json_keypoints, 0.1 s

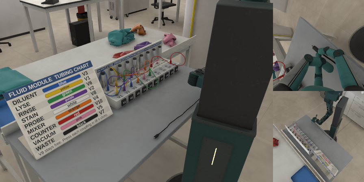R 308 122 937, 62 -16 -77, -74 19 -64, 15, tips 0 30 107, 7 4 148, -9 5 150. Base. Camera -898 16 1625, 76 36 -54, 43 -90 0
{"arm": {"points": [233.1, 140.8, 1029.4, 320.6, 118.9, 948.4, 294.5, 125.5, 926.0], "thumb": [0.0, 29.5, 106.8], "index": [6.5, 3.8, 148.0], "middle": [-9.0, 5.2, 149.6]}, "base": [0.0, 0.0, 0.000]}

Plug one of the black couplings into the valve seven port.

{"arm": {"points": [235.5, 144.5, 1039.2, 315.5, 125.9, 951.2, 300.3, 130.6, 938.6], "thumb": [0.0, 29.3, 106.1], "index": [-6.9, -4.3, 138.2], "middle": [2.8, -1.3, 142.3]}}
